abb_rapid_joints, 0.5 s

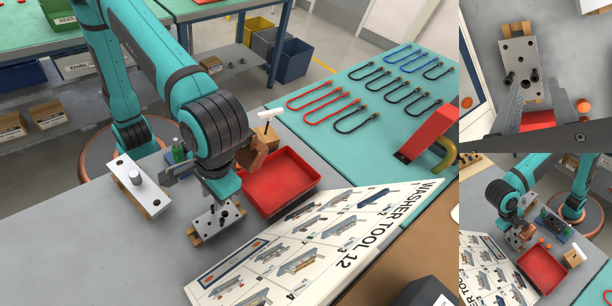R joints -6 1 99 0 79 -92, 668 65 98, 0 0 -100, -99 -14 0, 32. Camera 892 -63 575, -51 37 -77, 52 85 6
MoveAbsJ [-6.1,1.4,99.5,-0.1,78.8,-92.0], vmax, fine, tool0;
g_MoveTo 32.3;

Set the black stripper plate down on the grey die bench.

MoveAbsJ [-8.0,-5.3,104.0,4.1,81.1,-90.6], vmax, fine, tool0;
g_MoveTo 72.3;
